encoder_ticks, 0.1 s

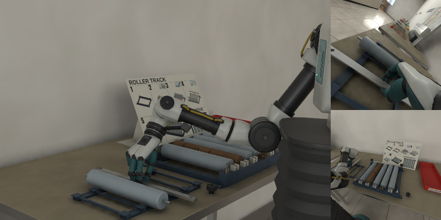R joints 26 -2 82 32 -86 -54, 532 -117 27, 0 4 -100, 52 85 4, 14, tips 14 33 124, 23 62 125, 5 62 125, -10 43 56, -22 42 51. Torso joints 430. Base. Camera 327 1306 532, 10 -98 -19, -99 -11 5
2341,2028,2983,2407,1067,1434,14,14,33,124,23,62,125,5,62,125,-10,43,56,-22,42,51,430,0,0,2048

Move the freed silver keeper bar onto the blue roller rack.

2341,2028,2980,2408,1069,1432,0,15,49,119,22,54,123,5,54,122,-10,43,56,-21,42,51,430,0,0,2048
